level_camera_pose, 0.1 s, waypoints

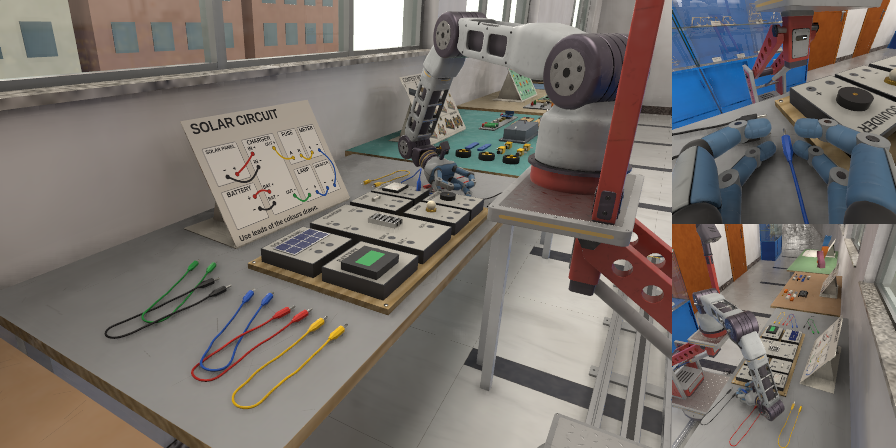R 346 424 1268, 43 35 -83, -89 1 -46, 22, tips 18 -20 131, 18 18 128, -18 18 147, -18 -18 146. Base. Camera 451, 0 37 93, 100 1 0
R586606567543535417411501454022t500500500i500500500m500500500r500500500 B500500500

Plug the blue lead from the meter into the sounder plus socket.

R587606567544535417412501453022t500499500i500499500m500499500
